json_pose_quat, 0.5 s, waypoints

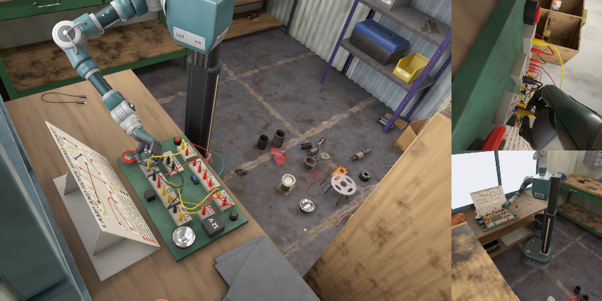R 511 102 851, 80 42 -42, -42 90 9, 1, tips 18 34 106, 19 56 108, 7 45 63, -10 43 56, -22 42 51. Base. Camera 1112 546 1791, -64 -19 -74, -43 89 14
{"arm": {"position": [0.511, 0.102, 0.851], "rotation": [0.515, -0.159, 0.828, 0.153], "gripper": 0.001, "thumb": [0.018, 0.034, 0.106], "index": [0.019, 0.056, 0.108], "middle": [0.007, 0.045, 0.063], "ring": [-0.010, 0.043, 0.056], "little": [-0.022, 0.042, 0.051]}, "base": [0.000, 0.000, 0.000]}

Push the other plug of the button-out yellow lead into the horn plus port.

{"arm": {"position": [0.511, 0.103, 0.849], "rotation": [0.513, -0.158, 0.830, 0.154], "gripper": 0.000, "thumb": [0.018, 0.039, 0.104], "index": [0.020, 0.050, 0.105], "little": [-0.022, 0.042, 0.052]}, "base": [0.000, 0.000, 0.001]}
